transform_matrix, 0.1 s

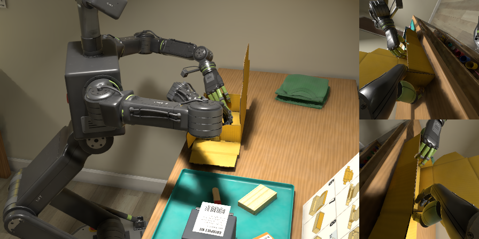R 428 -95 888, 43 -35 -83, 69 72 6, 23, tips 16 26 124, 22 64 125, 4 64 125, -13 65 122, -27 67 110. L 487 123 858, 45 -27 -85, 32 94 -14, 5, tips 16 -42 121, 20 -61 125, 4 -63 125, -12 -101 123, -28 -66 110. Base. Camera 67 -1422 1732, 14 85 -50, 98 -17 -2
right matrix: -0.578 0.691 0.434 0.428 0.599 0.721 -0.349 -0.095 -0.554 0.058 -0.830 0.888; gripper: 0.023; thumb: 0.016 0.026 0.124; index: 0.022 0.064 0.125; middle: 0.004 0.064 0.125; ring: -0.013 0.065 0.122; little: -0.027 0.067 0.110
left matrix: -0.838 0.316 0.445 0.487 0.208 0.939 -0.275 0.123 -0.505 -0.138 -0.852 0.858; gripper: 0.005; thumb: 0.016 -0.042 0.121; index: 0.020 -0.061 0.125; middle: 0.004 -0.063 0.125; ring: -0.012 -0.101 0.123; little: -0.028 -0.066 0.110
base: 0.000 0.000 0.000

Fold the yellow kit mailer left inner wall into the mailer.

right matrix: -0.578 0.691 0.434 0.416 0.599 0.721 -0.350 -0.087 -0.554 0.057 -0.831 0.907; gripper: 0.033; thumb: 0.015 0.021 0.124; index: 0.021 0.071 0.125; middle: 0.004 0.071 0.125; ring: -0.013 0.072 0.122; little: -0.027 0.073 0.110
left matrix: -0.833 0.319 0.453 0.488 0.209 0.938 -0.276 0.125 -0.513 -0.135 -0.848 0.850; gripper: 0.000; thumb: 0.017 -0.051 0.118; index: 0.020 -0.054 0.123; middle: 0.005 -0.058 0.123; ring: -0.012 -0.100 0.123; little: -0.027 -0.065 0.109
